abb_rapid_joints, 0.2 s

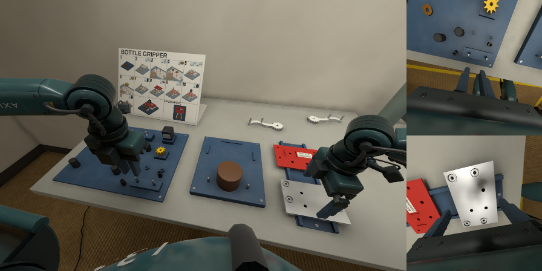R joints 96 59 -105 120 -92 80 -31, 390 -235 874, 1 0 -100, -100 -4 -1, 110. L joints 123 68 -120 136 -82 82 -115, 314 251 937, 1 0 -100, 2 -100 0, 22. Torso joints 344. Base. Head 12 42. Camera 111 17 1279, 73 15 -67, 21 -98 0
T_ROB_R: MoveAbsJ [96.2,58.5,-104.7,119.9,-92.4,80.2,-30.8], vmax, fine, tool0;
T_ROB_R: g_MoveTo 110.0;
T_ROB_L: MoveAbsJ [123.0,68.3,-120.0,136.3,-81.7,82.3,-114.7], vmax, fine, tool0;
T_ROB_L: g_MoveTo 21.8;
Set_torso [344.2];
Set_base [0.0,0.0,0.0];
Set_head [12.0,42.0];

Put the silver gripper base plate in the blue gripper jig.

T_ROB_R: MoveAbsJ [95.8,59.0,-104.9,120.0,-92.9,79.8,-30.7], vmax, fine, tool0;
T_ROB_L: MoveAbsJ [123.0,68.2,-119.9,136.2,-81.6,82.4,-114.6], vmax, fine, tool0;
Set_base [-0.2,0.2,0.0];
